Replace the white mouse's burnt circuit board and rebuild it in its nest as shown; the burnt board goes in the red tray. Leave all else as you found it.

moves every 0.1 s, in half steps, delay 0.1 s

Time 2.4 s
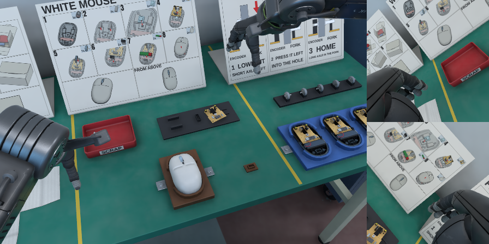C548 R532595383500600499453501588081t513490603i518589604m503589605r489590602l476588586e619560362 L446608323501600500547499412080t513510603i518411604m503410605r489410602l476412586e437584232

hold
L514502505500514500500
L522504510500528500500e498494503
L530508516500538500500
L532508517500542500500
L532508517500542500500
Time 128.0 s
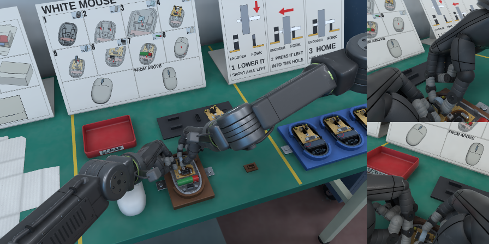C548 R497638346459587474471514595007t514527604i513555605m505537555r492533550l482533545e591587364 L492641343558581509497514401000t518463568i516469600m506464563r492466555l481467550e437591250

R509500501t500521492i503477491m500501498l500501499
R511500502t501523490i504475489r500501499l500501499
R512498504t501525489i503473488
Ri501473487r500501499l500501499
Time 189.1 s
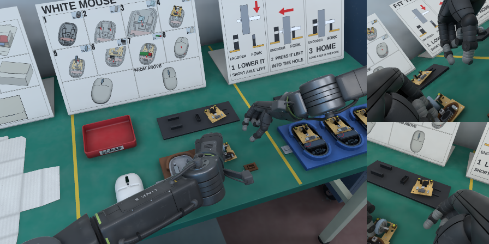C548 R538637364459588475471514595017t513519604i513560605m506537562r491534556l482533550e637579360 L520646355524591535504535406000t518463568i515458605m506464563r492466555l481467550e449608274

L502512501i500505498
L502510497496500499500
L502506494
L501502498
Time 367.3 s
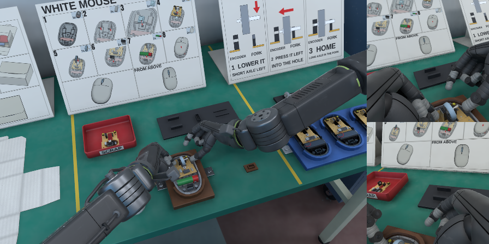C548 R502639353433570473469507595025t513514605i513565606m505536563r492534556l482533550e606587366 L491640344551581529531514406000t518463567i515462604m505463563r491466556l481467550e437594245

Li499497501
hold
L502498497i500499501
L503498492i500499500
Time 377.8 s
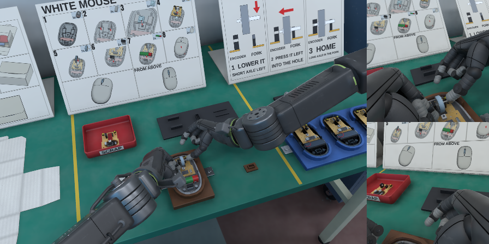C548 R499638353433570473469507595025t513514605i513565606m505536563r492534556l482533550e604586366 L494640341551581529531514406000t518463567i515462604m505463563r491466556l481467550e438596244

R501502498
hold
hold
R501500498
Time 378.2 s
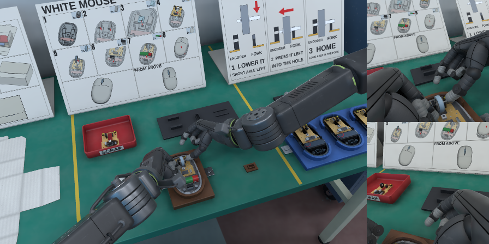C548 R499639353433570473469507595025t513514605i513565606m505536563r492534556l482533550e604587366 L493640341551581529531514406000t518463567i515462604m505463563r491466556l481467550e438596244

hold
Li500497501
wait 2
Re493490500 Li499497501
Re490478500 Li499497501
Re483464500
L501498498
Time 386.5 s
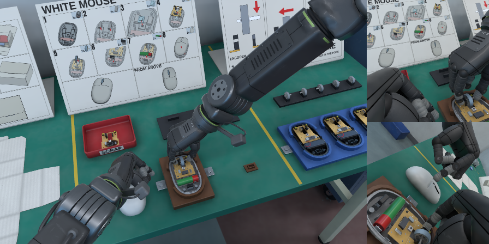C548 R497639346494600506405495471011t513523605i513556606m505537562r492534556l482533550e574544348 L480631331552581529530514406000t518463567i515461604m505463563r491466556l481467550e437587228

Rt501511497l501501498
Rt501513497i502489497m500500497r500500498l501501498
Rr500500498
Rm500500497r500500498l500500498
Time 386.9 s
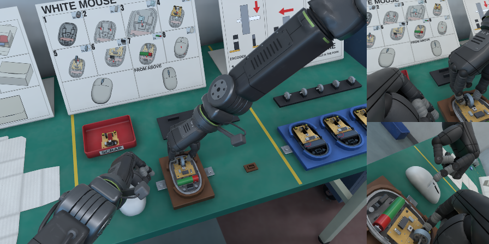C548 R497639346494600506405496471010t512523605i513554605m505537559r492534553l483533547e574544348 L480631332552581529530514406000t518463567i515461604m505463563r491466556l481467550e437587228

Ri501488497r500500498l500500498
Rm500500497r500500498
Rt502510497i501490497r500500498l500500498
Rm500500498r500501498
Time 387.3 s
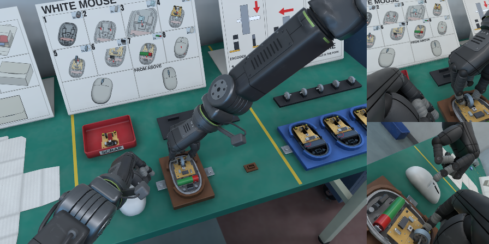C548 R497639346494600506405496471009t512524605i513554606m505537556r492534550l482534545e574544348 L480631332552581529530514406000t518463567i515461604m505463563r491466556l481467550e437587228

Rm500501498l500501498
hold
hold
Rr500501499
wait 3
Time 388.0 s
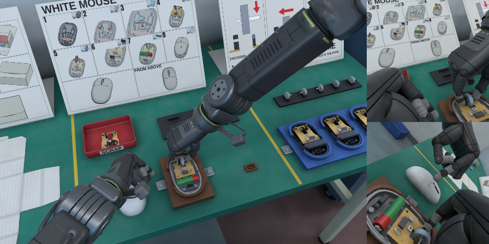C548 R497639346494600506405496470010t512523604i513554606m506538553r492535547l482535543e574544348 L480631332552581529530514406000t518463567i515461604m505463563r491466556l481467550e437587228

hold
hold
R504500498
hold
Rt503511497r499501499
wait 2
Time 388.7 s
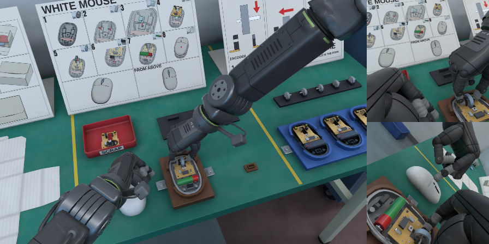C548 R497639346494600506405496470010t512524604i513554606m506538553r492536547l482535543e574544348 L480631332552581529530514406000t518463567i515461604m505463563r491466556l481467550e437587228

hold
Rt502508498i502489497
Rt501504499i501494498
Rt500501500i499500500
Rt500499500i500501500
Rt500498500i500502500
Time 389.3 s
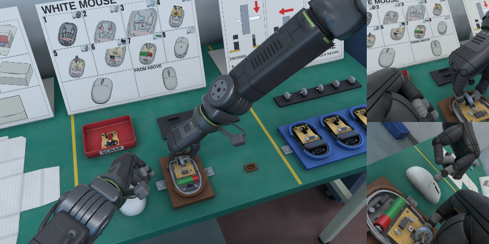C548 R497639345494600506405496470008t513526604i513554605m506538553r491536547l482535543e574544348 L480631331552581529530514406000t518463567i515461604m505463563r491466556l481467550e437587228

Rt500497500i500502500
Rt500496500i500502500
Rt500495500i500502500
hold
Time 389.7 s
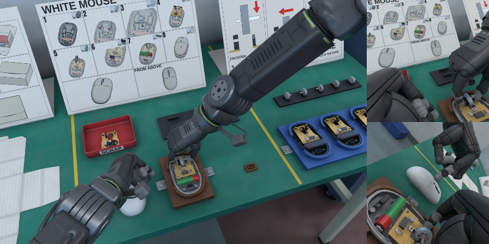C548 R497639345494600506405496471012t513523604i512557606m506538553r491536547l482535543e574544348 L480631331552581529530514406000t518463567i515461604m505463563r491466556l481467550e437587228

Ri500502500m500499504r500499503l500500502
R503498499i500501500m500499506l500499502
Rt500500501m500499506r500498506l500498505
Rm500500502r500500504l500499503
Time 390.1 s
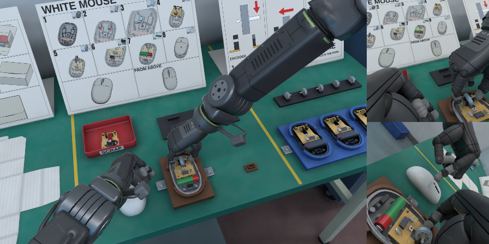C548 R497639345494600506405496471016t513520604i512559606m506537557r491535549l482534544e574544348 L480631332552581529530514406000t518463567i515461604m505463563r491466556l481467550e437587228

Rm500500502r500500503
Rm500500502r500500502l501500501
Rl501500501
Rm500500502r500500502l500500501
Rr500500501l500500501
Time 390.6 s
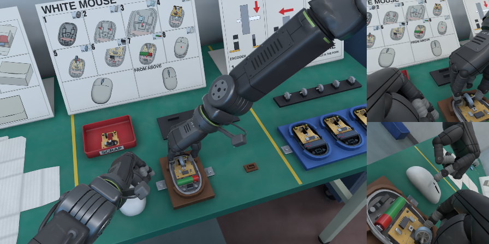C548 R497639346494600506405495471016t513520605i512560606m506536561r491534555l482533548e574544348 L480631331552581529530514406000t518463567i515461604m505463563r491466556l481467550e437587228

Rt500499500l500500501
Rl500500501
Rl500500501
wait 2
R503498499
R501494498501500498500
R501490498501500496500
R501490498502500494500
R501490498502500494500
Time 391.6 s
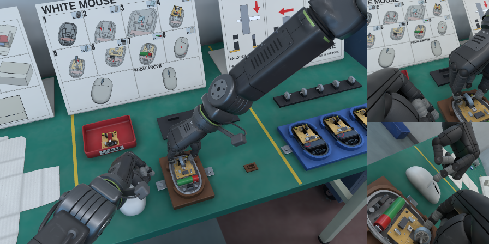C548 R497638346494600506404496471016t513519605i512560606m506536562r491534555l482533550e573543347 L480631332552581529530514406000t518463567i515461604m505463563r491466556l481467550e437587228

R501490498502500494500
R501490498
R501490496
R498492496e497498498
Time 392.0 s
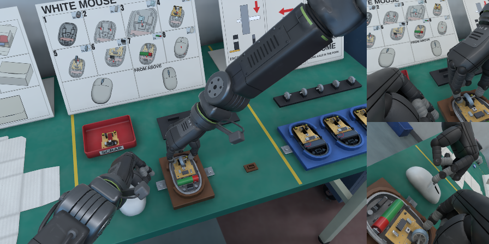C548 R497637345498600507404500471016t513519605i512560606m506536562r491534555l482533550e571540343 L480631331552581529530514406000t518463567i515461604m505463563r491466556l481467550e437587228

R496496495
hold
hold
R501502498
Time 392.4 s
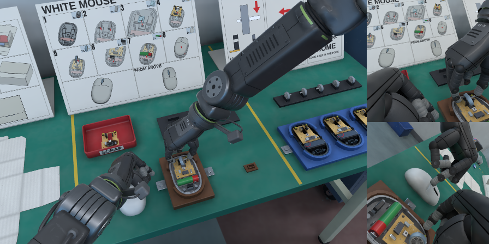C548 R496636345498600507404500471016t513519605i512560606m506536562r491534555l482533550e570540343 L480631332552581529530514406000t518463567i515461604m505463563r491466556l481467550e437587228

R503504499
hold
R503502499
R503502499
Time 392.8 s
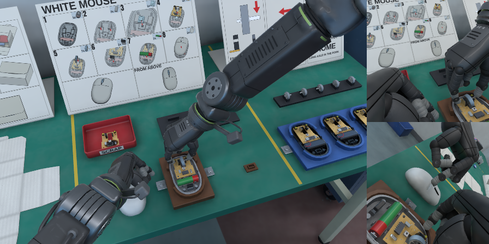C548 R496637345498600507404500471016t513519605i512560606m506536562r491534555l482533550e570540343 L480631331552581529530514406000t518463567i515461604m505463563r491466556l481467550e437587228

hold
hold
hold
hold
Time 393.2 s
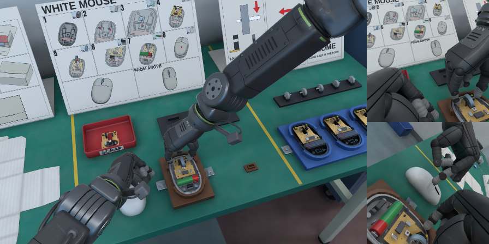C548 R496637345498600507404500471016t513519605i512560606m506536562r491534555l482533550e570541343 L480631331552581529530514406000t518463567i515461604m505463563r491466556l481467550e437587228

hold
hold
R503500499
hold
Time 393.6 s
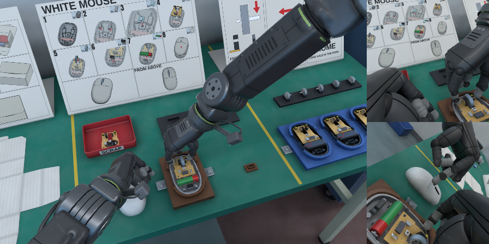C548 R496637345498600507404500471016t513519605i512560606m506536562r491534555l482533550e570541343 L480631331552581529530514406000t518463567i515461604m505463563r491466556l481467550e437587228

hold
R502500497
R502502497
hold
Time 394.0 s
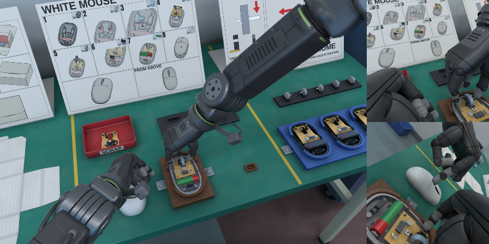C548 R496637345498600507404500471016t513519605i512560606m506536562r491534555l482533550e570541343 L480631332552581529530514406000t518463567i515461604m505463563r491466556l481467550e437587228

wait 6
R502500501
hold
R500498500
hold
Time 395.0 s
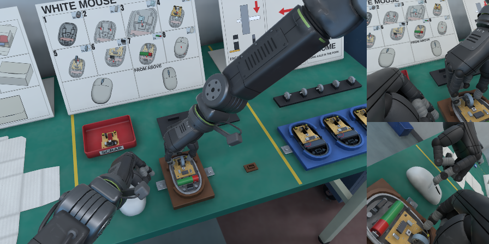C548 R496638345498600507404500471017t513519605i512560606m506536562r491534555l482533550e570541344 L480631331552581529530514406000t518463567i515461604m505463563r491466556l481467550e437587228

hold
hold
hold
hold
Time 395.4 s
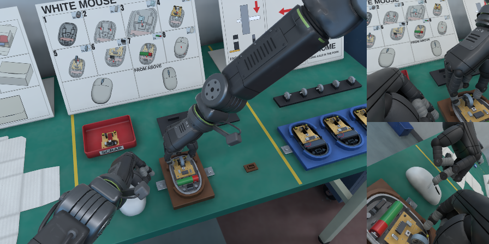C548 R495638345498600507404500471017t513519605i512560606m506536562r491534555l482533550e570541343 L480631331552581529530514406000t518463567i515461604m505463563r491466556l481467550e437587228

R504498501
hold
R506496502
R506498502
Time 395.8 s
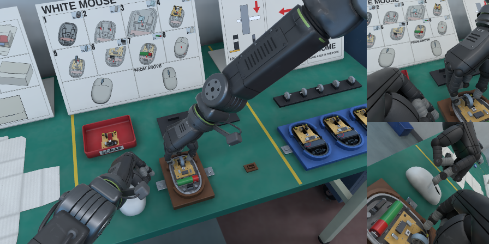C548 R496638345498600507404500471017t513519605i512560606m506536562r491534555l482533550e570541343 L480631331552581529530514406000t518463567i515461604m505463563r491466556l481467550e437587228

hold
R506502502
hold
R504502501
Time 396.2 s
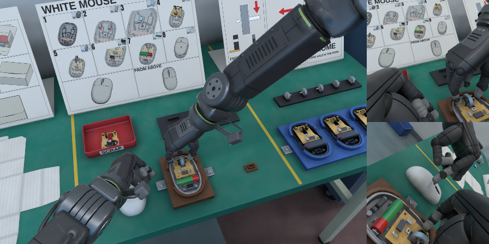C548 R496638345498600507404500471017t513519605i512560606m506536562r491534555l482533550e570541344 L480631331552581529530514406000t518463567i515461604m505463563r491466556l481467550e437587228

R504502501
R504504501
hold
hold
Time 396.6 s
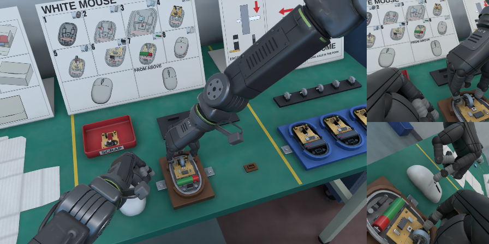C548 R497638346498600507404500471017t513519605i512560606m506536562r491534555l482533550e571542344 L480631331552581529530514406000t518463567i515461604m505463563r491466556l481467550e437587228

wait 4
Rt500502500i500498500
R501500498
hold
hold
R501500498
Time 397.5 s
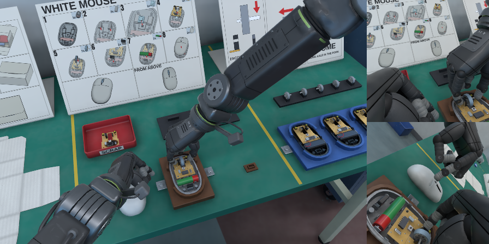C548 R496639346498600507404500471014t513521605i513558606m506536562r491534555l482533550e570542344 L480631331552581529530514406000t518463567i515461604m505463563r491466556l481467550e437587228

hold
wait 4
R503498499
R503496499
hold
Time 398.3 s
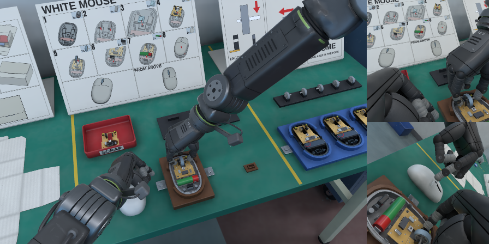C548 R496639345498600507404500471014t513521605i513558606m506536562r491534555l482533550e570542344 L480631332552581529530514406000t518463567i515461604m505463563r491466556l481467550e437587228

hold
R503498499
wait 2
Rt499506500i500494500
hold
Ri501493500
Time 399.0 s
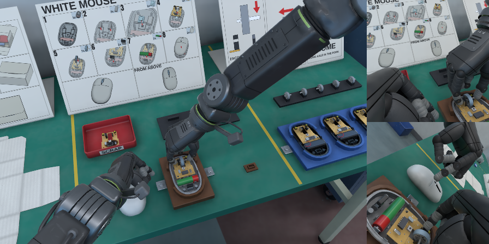C548 R496639346498600507404500471012t513522605i513557606m506536562r491534555l482533550e570542344 L480631332552581529530514406000t518463567i515461604m505463563r491466556l481467550e437587228

Rt501508497i501491497
Rt503519493i504480492m500500498r500500498l501500498
R503500499t504529487i505472486m500500497
Rt505531486i505471485r500500498
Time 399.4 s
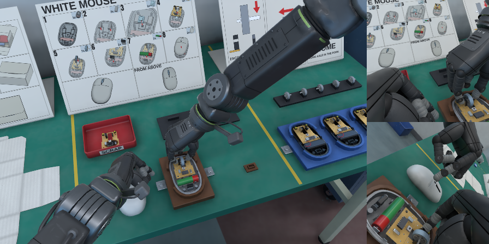C548 R496638346498600507404500471008t511524604i513553605m506536562r491534554l482533549e570542344 L480631331552581529530514406000t518463567i515461604m505463563r491466556l481467550e437587228

Rt505523489m500500497r500500498l500500498
Rt505523489i504473486r500500498
R506506499m500500497r500500498l500500498
Rr500500498l501501498
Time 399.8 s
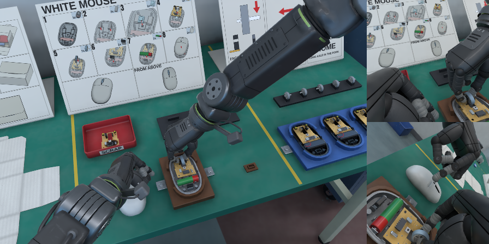C548 R496638346498600507404500471000t511532602i514550604m506536558r491534552l482533547e570541344 L480631331552581529530514406000t518463567i515461604m505463563r491466556l481467550e437587228

hold
Rt506523488m500500498r500501498l500500498
hold
hold
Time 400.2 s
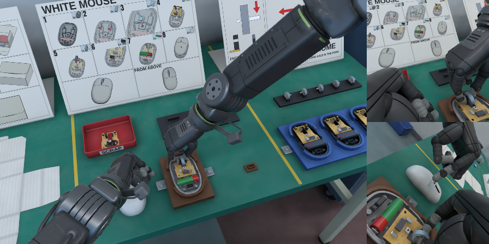C548 R496638346498600507404500471000t511532602i514550604m506536555r492534550l483534545e570541344 L480631331552581529530514406000t518463567i515461604m505463563r491466556l481467550e437587228

Rm500501498r500501498l500501499
Rt505519490i505473485
hold
Rt504513494i503479490r500501499l500501500
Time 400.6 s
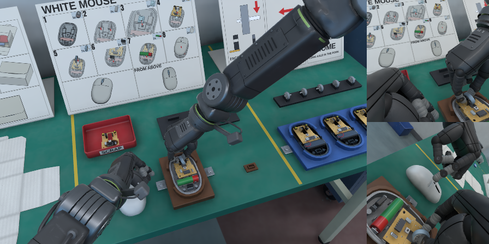C548 R496638346498600507404500471000t511535601i514550604m506537553r492536548l482534543e570542344 L480631331552581529530514406000t518463567i515461604m505463563r491466556l481467550e437587228

Rt504508497i503483493
Rt504505499i502487495
Rt503502500i500489496
Rt503500500i500491496
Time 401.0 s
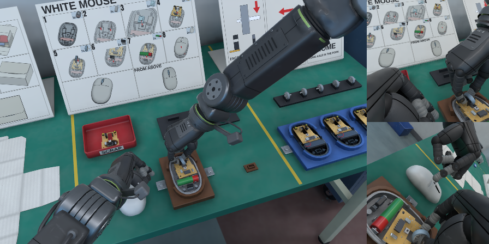C548 R496638346498600507404500471000t511535601i515550605m506537553r492537547l482535543e570542344 L480631331552581529530514406000t518463567i515461604m505463563r491466556l481467550e437587228

Rt503499500i500492497
Rt503498501i500493498
hold
Rt503497501
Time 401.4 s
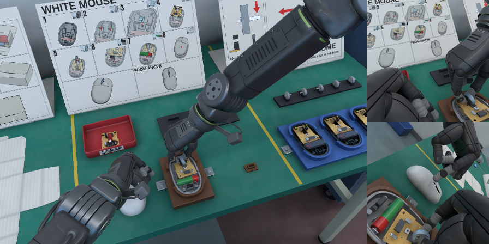C548 R496638345498600507404500471000t511534601i514551604m506537553r492537547l482535543e570542344 L480631331552581529530514406000t518463567i515461604m505463563r491466556l481467550e437587228

Rt503497502i501494498
Rt503496502
hold
Rm500500501r500499500
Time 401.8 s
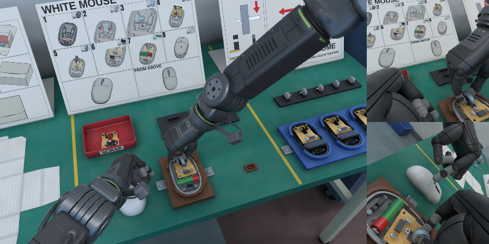C548 R496638345498600507404500471000t511535601i513551605m506537553r492537547l482535543e570542344 L480631331552581529530514406000t518463567i515461604m505463563r491466556l481467550e437587228

hold
Rr500500501
Rt503495502
R506506502500502500500
R506506502500504500500
R506504502500506500500
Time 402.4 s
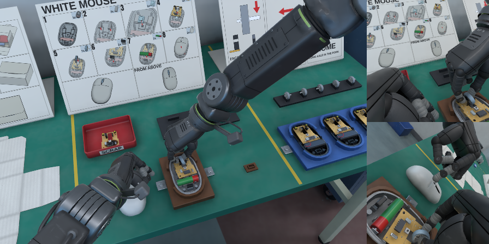C548 R496638345498600507404500471000t511534601i514551605m506537553r492536548l482535543e570542344 L480631331552581529530514406000t518463567i515461604m505463563r491466556l481467550e437587228

R503504502500506500500
R503504502500506500500
R503504502500508500500
R503504502500508500500
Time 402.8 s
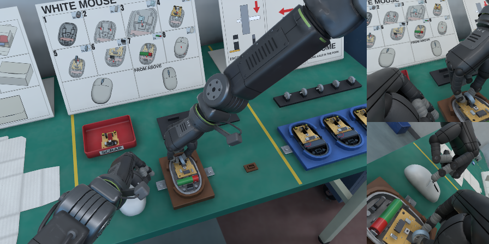C548 R496638346499600507403500474000t511534602i514551605m506537553r492536548l482535543e570541344 L480631331552581529530514406000t518463567i515461604m505463563r491466556l481467550e437587228

R503504502500508500500
R503504502500508500500
R502504501502508501500
hold
